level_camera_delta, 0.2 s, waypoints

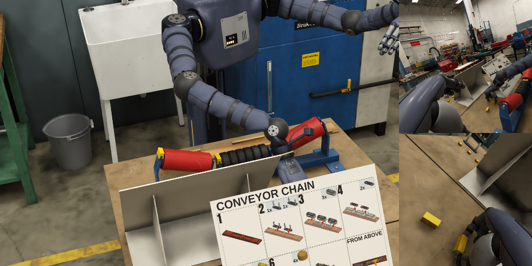R 216 1058 1274, 0 100 0, 39 0 -92, 15, tips 15 25 124, 15 67 125, 7 43 67, -10 40 60, -21 40 54. L 523 743 1606, -56 78 -29, 28 50 82, 96, tips 15 12 123, 21 -106 124, 4 -106 125, -13 -107 122, -28 -104 102. Camera 1079, -4 53 85, 100 7 0

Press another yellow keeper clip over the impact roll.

R500496500500500500485t501516496i502485496m500500497r500501497l500501498 L500500500
